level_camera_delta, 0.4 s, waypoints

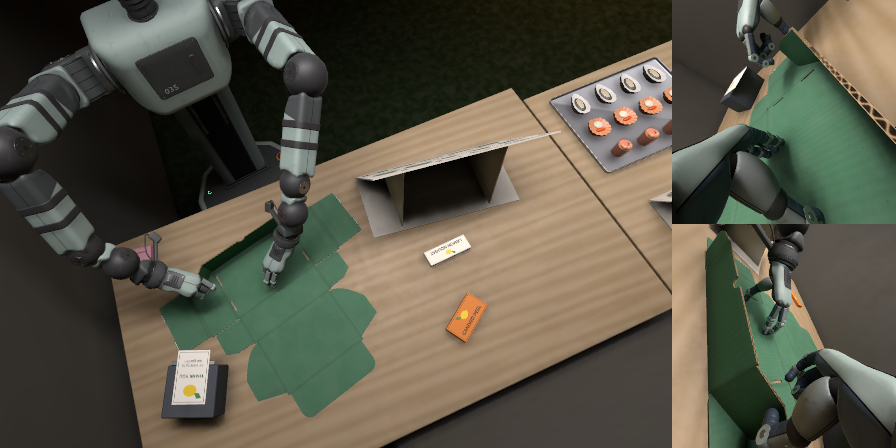R -392 896 183, 13 99 -4, 95 -14 -27, 24, tips 13 13 91, 13 64 92, 5 37 62, -8 34 56. L -212 938 246, -1 100 -3, 55 3 84, 81, tips 13 7 102, 18 -88 105, 3 -89 105, -11 -90 102. Base. Camera 1732, -6 93 36, 100 6 0

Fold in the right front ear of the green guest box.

R522501505500468500498t501502499m500500501r500500499 L500509504503500499487t501499500i500498500m501507502r500500500 B500500500
